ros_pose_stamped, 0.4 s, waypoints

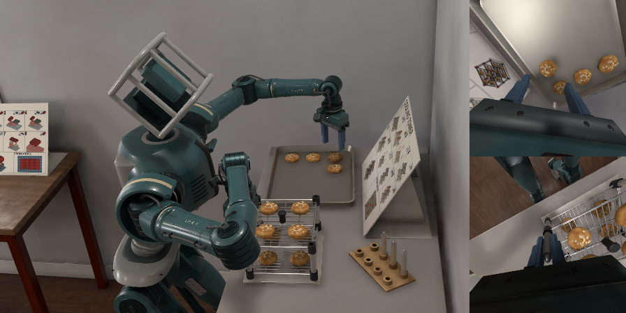R 250 -115 163, 0 0 -100, 28 96 0, 14. L 473 456 115, 0 0 -100, -71 71 0, 68. Base. Camera 539 -1399 1127, -19 85 -49, 98 16 -11
right_pose: {position: {x: 0.2503, y: -0.1145, z: 0.1629}, orientation: {x: -0.142, y: -0.990, z: 0.000, w: 0.001}}
right_gripper: {position: 0.0137}
left_pose: {position: {x: 0.4727, y: 0.4561, z: 0.1152}, orientation: {x: -0.381, y: 0.924, z: 0.000, w: 0.001}}
left_gripper: {position: 0.0676}
base: {forward: 0.0000, left: 0.0000, turn_left: 0.000}

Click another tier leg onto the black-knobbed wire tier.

right_pose: {position: {x: 0.2492, y: -0.1143, z: 0.1526}, orientation: {x: -0.142, y: -0.990, z: 0.000, w: 0.002}}
right_gripper: {position: 0.0000}
left_pose: {position: {x: 0.4727, y: 0.4561, z: 0.1153}, orientation: {x: -0.382, y: 0.924, z: -0.001, w: 0.000}}
base: {forward: 0.0000, left: 0.0001, turn_left: 0.000}
